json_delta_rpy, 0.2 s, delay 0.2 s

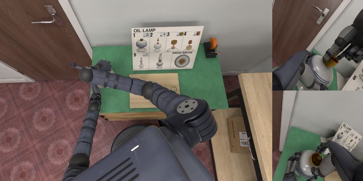R 557 -137 876, 0 -1 -100, 45 -89 0, 53, tips 14 12 124, 24 80 125, 6 80 126, -10 43 57, -22 41 52. L 556 -131 807, 21 -94 -26, -98 -21 0, 96, tips 16 17 119, 22 -106 124, 4 -107 124, -12 -106 122, -28 -104 103. Base. Camera 132 -56 1753, 23 -18 -96, -61 -79 0

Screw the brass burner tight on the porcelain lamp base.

{"right": {"position": {"x": -0.4, "y": 0.8, "z": -0.7}, "rotation": {"roll": 0.1, "pitch": 0.2, "yaw": 21.8}, "grip": 0.67, "ring": {"ring_x": 0.0, "ring_y": 1.6, "ring_z": 1.9}, "little": {"little_x": -0.1, "little_y": 1.4, "little_z": 2.7}}, "left": {"grip": 0.98}}
